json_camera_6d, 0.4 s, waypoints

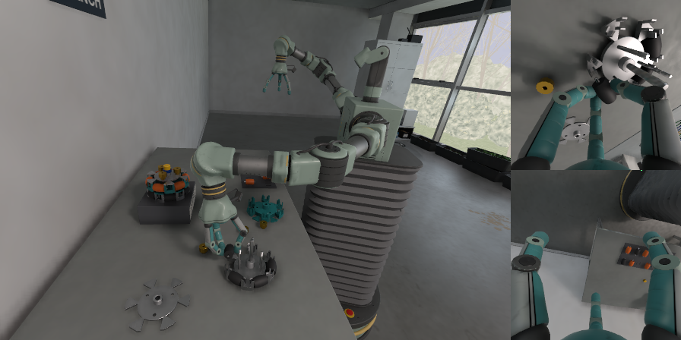R 129 -462 1417, -7 91 41, -20 39 -90, 142, tips 0 -82 147, 71 41 147, -71 41 147. L -83 208 641, 11 96 24, 99 -9 -9, 16, tips 0 33 146, 7 -4 146, -7 -4 145. Base. Camera 513, 7 -91 -41
{"right": {"position": [0.129, -0.462, 1.417], "rotation": [0.977, 0.146, -0.157, -0.203, 0.391, -0.898], "gripper": 0.142, "thumb": [0.000, -0.082, 0.147], "index": [0.071, 0.041, 0.147], "middle": [-0.071, 0.041, 0.147]}, "left": {"position": [-0.083, 0.208, 0.641], "rotation": [0.060, -0.251, 0.966, 0.992, -0.093, -0.086], "gripper": 0.016, "thumb": [0.000, 0.033, 0.146], "index": [0.007, -0.004, 0.146], "middle": [-0.007, -0.004, 0.145]}, "base": [0.000, 0.000, 0.000]}

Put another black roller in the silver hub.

{"right": {"position": [0.129, -0.462, 1.416], "rotation": [0.977, 0.146, -0.157, -0.202, 0.390, -0.898], "gripper": 0.142, "thumb": [0.000, -0.082, 0.147], "index": [0.071, 0.041, 0.147], "middle": [-0.071, 0.041, 0.147]}, "left": {"position": [-0.085, 0.215, 0.647], "rotation": [0.114, -0.252, 0.961, 0.987, -0.084, -0.139], "gripper": 0.001, "thumb": [0.000, 0.020, 0.143], "index": [0.002, 0.007, 0.141], "middle": [-0.004, 0.001, 0.143]}, "base": [0.000, 0.000, 0.000]}
